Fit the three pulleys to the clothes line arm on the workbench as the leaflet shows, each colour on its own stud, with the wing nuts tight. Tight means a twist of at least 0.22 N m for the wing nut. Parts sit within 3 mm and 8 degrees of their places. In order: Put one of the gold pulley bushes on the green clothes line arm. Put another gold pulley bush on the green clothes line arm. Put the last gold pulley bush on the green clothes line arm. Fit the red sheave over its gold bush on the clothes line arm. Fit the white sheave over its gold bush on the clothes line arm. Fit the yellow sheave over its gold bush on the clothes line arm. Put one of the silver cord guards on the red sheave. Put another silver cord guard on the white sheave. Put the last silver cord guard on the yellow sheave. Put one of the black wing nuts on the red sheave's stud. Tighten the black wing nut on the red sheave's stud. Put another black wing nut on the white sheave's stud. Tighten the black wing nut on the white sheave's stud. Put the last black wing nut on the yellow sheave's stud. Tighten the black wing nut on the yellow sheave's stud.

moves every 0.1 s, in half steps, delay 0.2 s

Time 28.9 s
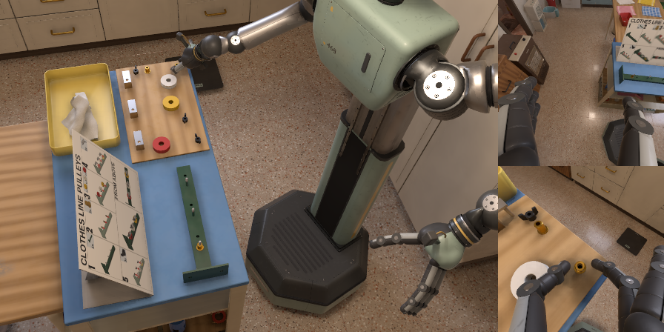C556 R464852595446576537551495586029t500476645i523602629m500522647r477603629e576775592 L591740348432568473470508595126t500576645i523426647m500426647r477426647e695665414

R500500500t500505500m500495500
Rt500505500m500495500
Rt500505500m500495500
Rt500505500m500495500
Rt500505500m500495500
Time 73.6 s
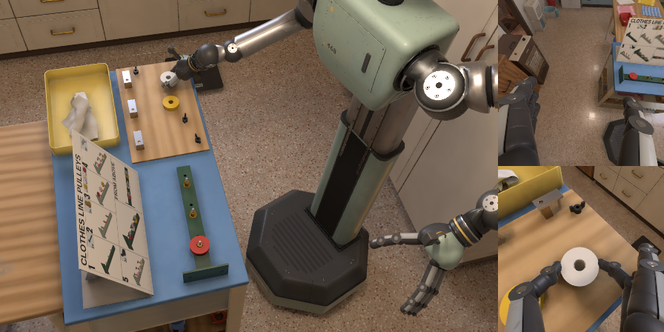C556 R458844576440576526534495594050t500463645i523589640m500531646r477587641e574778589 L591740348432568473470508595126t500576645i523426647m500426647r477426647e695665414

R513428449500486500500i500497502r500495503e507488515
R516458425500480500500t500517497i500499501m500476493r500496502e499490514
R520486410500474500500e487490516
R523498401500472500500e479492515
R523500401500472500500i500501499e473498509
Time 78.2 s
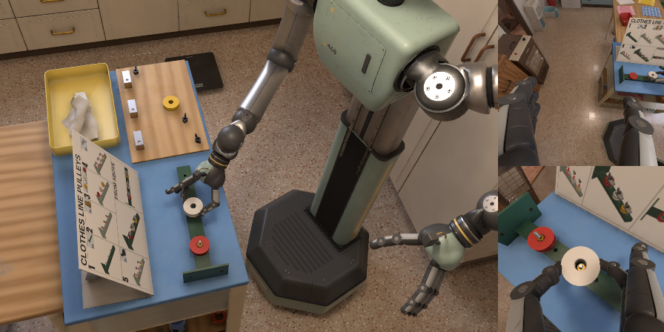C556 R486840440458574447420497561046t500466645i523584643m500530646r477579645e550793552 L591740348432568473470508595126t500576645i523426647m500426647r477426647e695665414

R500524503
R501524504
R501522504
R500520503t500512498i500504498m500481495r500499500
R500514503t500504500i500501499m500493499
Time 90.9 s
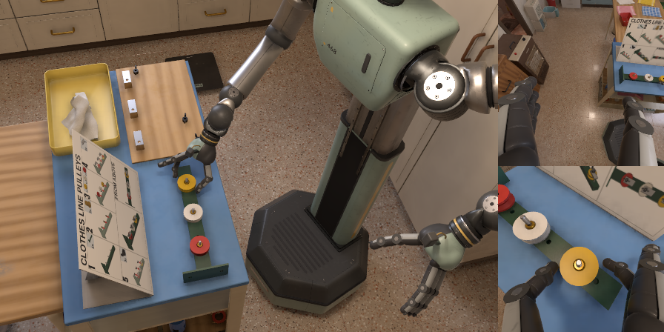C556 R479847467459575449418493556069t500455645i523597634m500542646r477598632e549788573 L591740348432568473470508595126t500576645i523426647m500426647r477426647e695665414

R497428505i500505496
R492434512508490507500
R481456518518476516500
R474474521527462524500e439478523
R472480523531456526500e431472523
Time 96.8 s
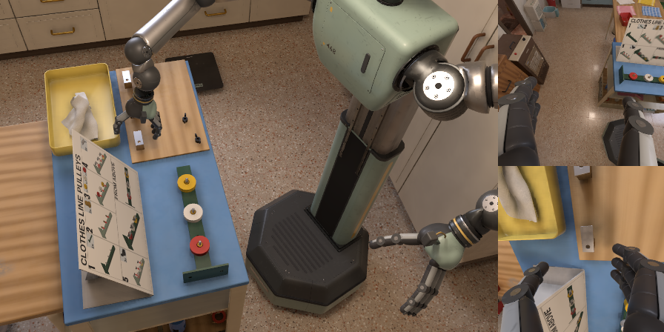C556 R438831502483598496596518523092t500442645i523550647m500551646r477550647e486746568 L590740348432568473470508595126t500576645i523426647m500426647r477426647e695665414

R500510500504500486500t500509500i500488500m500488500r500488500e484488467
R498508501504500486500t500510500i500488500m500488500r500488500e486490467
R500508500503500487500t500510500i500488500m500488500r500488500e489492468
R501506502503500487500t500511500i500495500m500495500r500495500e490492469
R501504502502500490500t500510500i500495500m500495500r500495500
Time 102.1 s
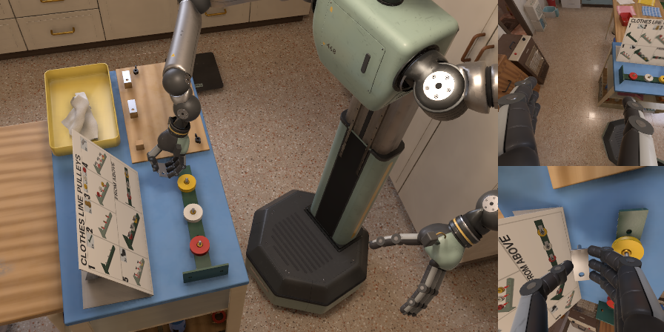C556 R466829459469591472592536517023t500479645i523519646m500519646r477519647e482745553 L591740348432568473469508595126t500576645i523426647m500426647r477426647e695665414

R555498406505498481500
R554498408511500478500
R555496406518500478500
R557498405524500476500
R551502417525500477500e547462339
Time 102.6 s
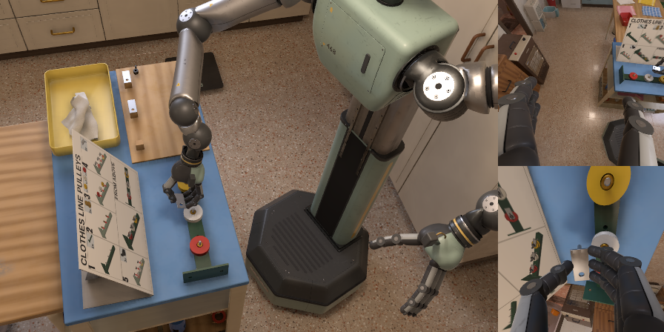C556 R480830433486597479596518519023t500479645i523519646m500519646r477519647e484748521 L591740348432568473469508595126t500576645i523426647m500426647r477426647e695665414

R539506443525500483500e550454365
R526508459523500487500e560456380
R519514469517500489500e567468395
R509522482509500495500
R503528497
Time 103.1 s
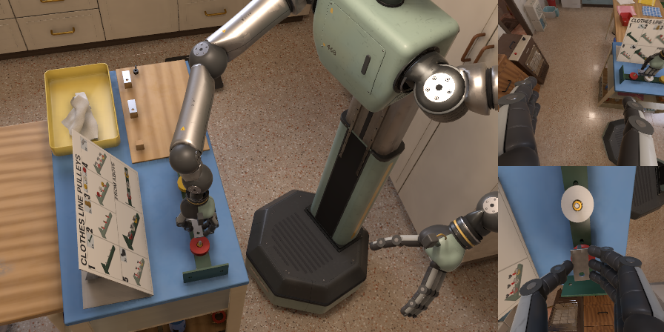C556 R490832416502600500598498521023t500479645i523519646m500519646r477519647e498738486 L591740348432568473469508595126t500576645i523426647m500426647r477426647e696665415

R501518504
hold
hold
hold
hold
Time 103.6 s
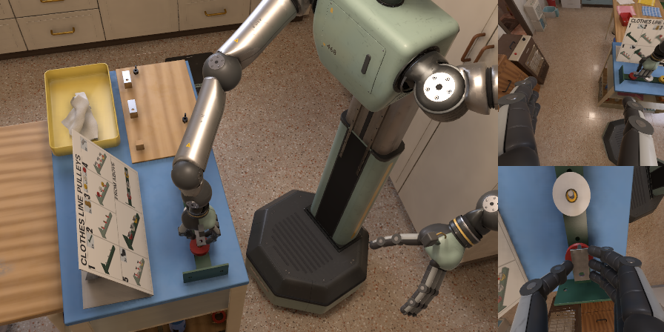C556 R491836416502600501598497521023t500479645i523519646m500519646r477519647e502739482 L591740348432568473470508595126t500576645i523426647m500426647r477426647e695665415

hold
R501498504
R501498507
hold
hold
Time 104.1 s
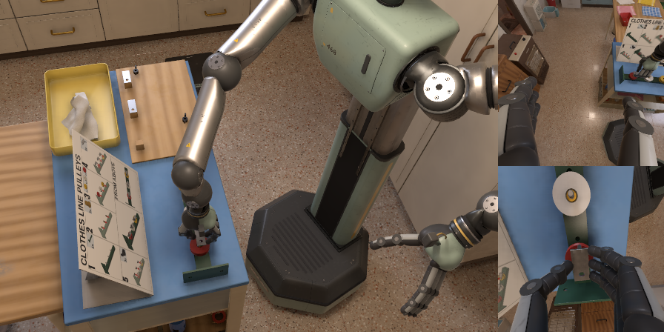C556 R491836416502600501598497521023t500479645i523519646m500519646r477519647e502739482 L591740348432568473469508595126t500576645i523426647m500426647r477426647e696665415

hold
R498500507
R496502511501498502500
R498508510
R499512506500498500500
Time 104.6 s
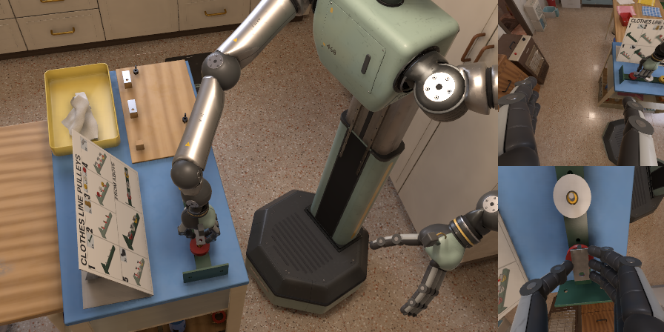C556 R490837417502600502598498521023t500479645i523519646m500519646r477519647e501739483 L591740348432568473470508595126t500576645i523426647m500426647r477426647e695665415

R501514504
R501514504
R501518504
R500518503t500504498i500498499m500498499r500497499
R501512504t500501500i500499500m500499500r500499500
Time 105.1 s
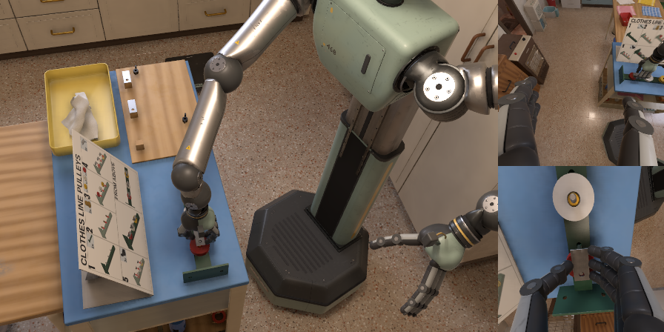C556 R490841417502600502597497522023t500479645i523519646m500519646r477519647e504741482 L591740348432568473469508595126t500576645i523426647m500426647r477426647e695665415

R501504504t500499500i500501500m500501500r500501500
hold
Rt500499500i500501500m500501500r500501500
Rt500499500i500501500m500501500r500501500
Rt500497500i500503500m500503500r500504500
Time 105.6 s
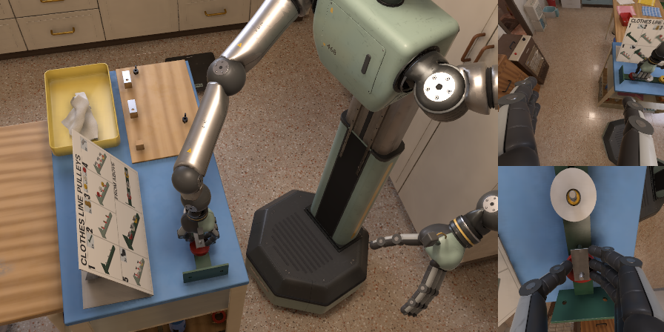C556 R490843417502600502597498522025t500478645i523520647m500520647r477520647e505741481 L591740348432568473469508595126t500576645i523426647m500426647r477426647e695665415

Rt500493500i500506500m500506500r500507500
Rt500491500i500506500m500506500r500506500
hold
Rt500497500
Rt500501500
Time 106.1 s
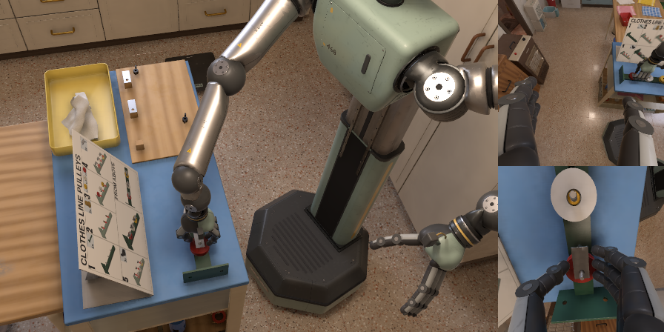C556 R490843417502600502597498522039t500470645i523526647m500526647r477526647e505741481 L591740348432568473470508595126t500576645i523426647m500426647r477426647e695665414

hold
R503494503
R503478503
R498458507
R490440523
R481434541e439468552
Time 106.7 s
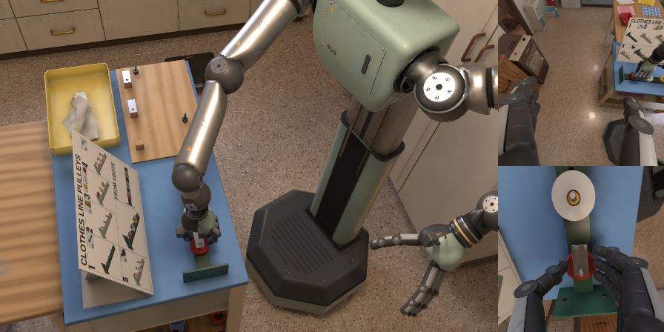C556 R490839417502600502597498522038t500471645i523527647m500527647r477527647e502740483 L591740348432568473470508595126t500576645i523426647m500426647r477426647e695665415

R472454558492500506500e426478580
R467480570485500510500
R464494580480500514500i500501500
R461496588478500518500
R456496598478500520500
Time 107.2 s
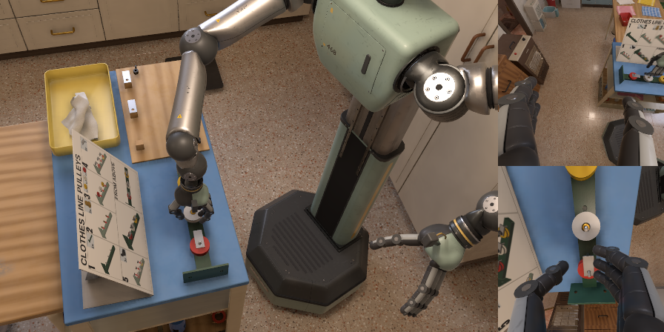C556 R481830435492599490597510522038t500471645i523527647m500527647r477527647e484737509 L590740348432568473470508595126t500576645i523426647m500426647r477426647e696665415

R455498600482500522500t500499500
R454498602485500523500
R454498599489500522500
R452500600494500521500m500501500r500501500
R451500599498500517500
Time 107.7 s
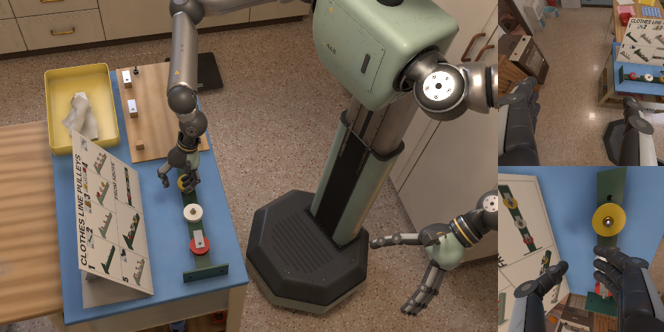C556 R469829459474594477593530519039t500471645i523528647m500527647r477527647e478737546 L591740348432568473470508595126t500576645i523426647m500426647r477426647e695665414

R451498596503500513500e508476583
R450498597507502512500e508472571
R450498600509502508500
R451498599511502501500
R450498597515502496500
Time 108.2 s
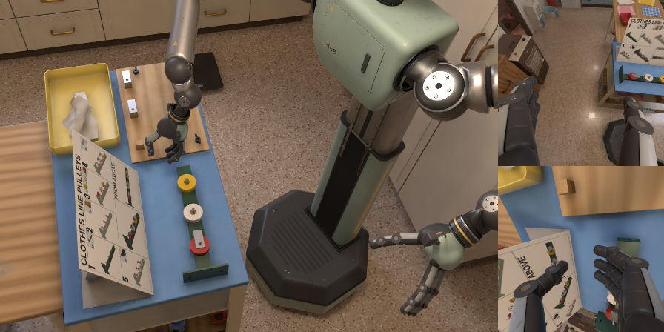C556 R456829485463591481589541520040t500471645i523528647m500528647r477528647e481731569 L591740348432568473470508595126t500576645i523426647m500426647r477426647e695665414

R450498597515500490500
R449498596514500486500
R449496596515500480500
R447496597515500477500
R447498597511500473500
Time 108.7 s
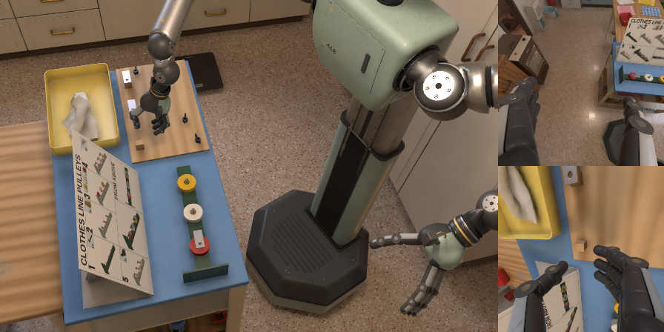C556 R442829512473596494593528524040t500471645i523528647m500528647r477528647e484725580 L591740348432568473470508595126t500576645i523426647m500426647r477426647e695665414

R449502593509500470500t500499500i500501500m500501500r500501500e489488483
R456510582508500468500
R465518562505500471500
R484530534
R496530511502500496500
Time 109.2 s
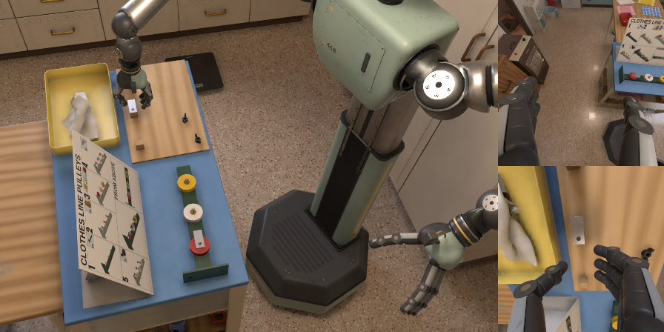C556 R430831535501600501597499526041t500470645i523528647m500528647r477528647e481724575 L590740348432568473470508595126t500576645i523426647m500426647r477426647e695665414

R503516503
R503502500
hold
hold
hold
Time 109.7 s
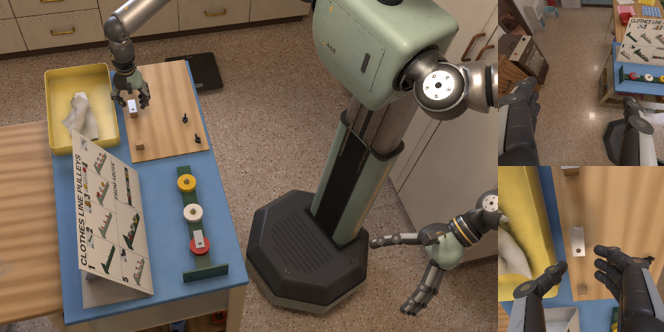C556 R430835536503600502597497526041t500470645i523528647m500529647r477528647e480726572 L591740348432568473470508595126t500576645i523426647m500426647r477426647e695665414

hold
R500498500
R502498499
hold
hold
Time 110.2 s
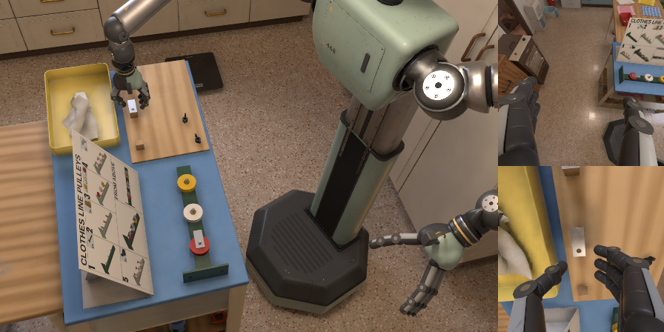C556 R430835536503600502597497526041t500470645i523528647m500529647r477528647e480726572 L590740348432568473470508595126t500576645i523426647m500426647r477426647e695665414

R497510513
R495522522
R493532526500498500500
R495536525
R497532515
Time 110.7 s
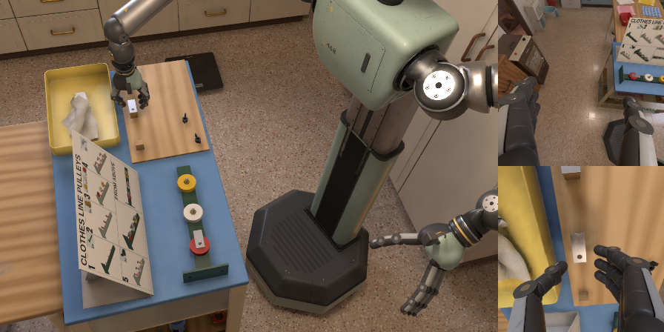C556 R428841540503600502596497526041t500470645i523528647m500529647r477528647e480728571 L590740348432568473470508595126t500576645i523426647m500426647r477426647e695665414

R499528506t500501500i500498500m500498500r500498500
R500516500t500505500i500495500m500495500r500494500
R503506500t500508500i500491500m500491500r500491500
Rt500511500i500490500m500489500r500490500
R503498500t500503500i500498500m500498500r500498500
